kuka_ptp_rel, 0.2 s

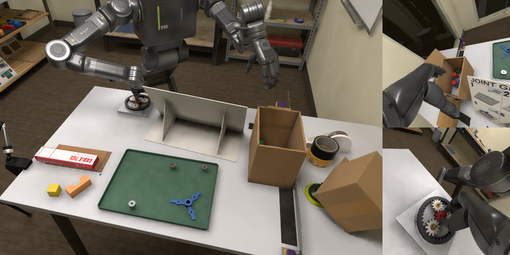R joints 50 68 -89 130 91 -75 -99, 142 -234 51, -1 0 -100, -92 40 1, 3, tips 17 34 124, 16 57 126, 7 45 63, -10 43 56, -22 41 51. L joints 72 4 -30 76 19 -103 29, 621 83 351, 0 0 -100, -100 0 0, 96, tips 15 12 123, 21 -106 124, 4 -106 125, -13 -107 122, -28 -104 102. Torso joints 304. Base. Camera 1244 -533 871, -64 36 -67, 47 88 2

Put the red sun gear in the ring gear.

R: PTP_REL {A1 0.10, A2 0.13, A3 0.09, A4 0.08, A5 0.16, A6 -0.11, A7 -0.05}
R: GRIP(0.0)
R: SET_thumb({thumb_x -0.9, thumb_y -9.1, thumb_z 2.6})
R: SET_index({index_x -1.4, index_y 9.2, index_z 3.0})
